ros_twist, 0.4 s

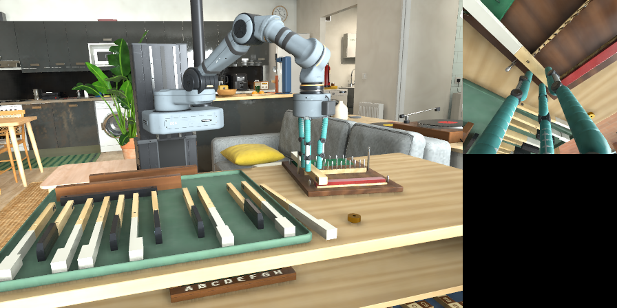R 631 239 60, 0 -1 -100, 36 93 -1, 34. Base. Camera 1402 -346 303, -89 40 -21, 41 91 -4

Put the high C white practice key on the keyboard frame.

twist: {linear: {x: 0.000, y: 0.000, z: -0.001}, angular: {x: 0.00, y: 0.00, z: 0.00}}
gripper: {position: 0.048}
cmd_vel: {linear: {x: 0.000, y: 0.000}, angular: {z: 0.000}}
